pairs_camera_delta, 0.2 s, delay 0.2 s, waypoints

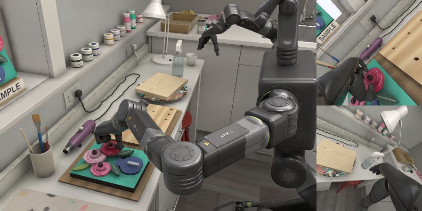R 253 -278 1516, -1 87 49, -66 -38 65, 96, tips 15 -12 123, 21 106 124, 4 106 125, -13 107 122, -28 104 102. L -176 147 1095, -6 85 52, 86 31 -40, 24, tips 16 -19 107, 17 -73 107, 6 -44 68, -10 -42 59, -22 -41 53. Base. Camera 1500, 1 -87 -50

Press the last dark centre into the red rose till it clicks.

R: position x=+0 y=+0 z=+0 rotation rx=+0.1 ry=-0.1 rz=-0.1 | L: position x=+0 y=-43 z=-25 rotation rx=+0.0 ry=+0.0 rz=+0.1 grip=+9 thumb thumb_x=-1 thumb_y=+6 thumb_z=+0 index index_x=-1 index_y=-7 index_z=+1 middle middle_x=+0 middle_y=+0 middle_z=+5 ring ring_x=+0 ring_y=+1 ring_z=+5 little little_x=+0 little_y=+1 little_z=+5 | base forward=+0 left=+0 turn_left=+0.0
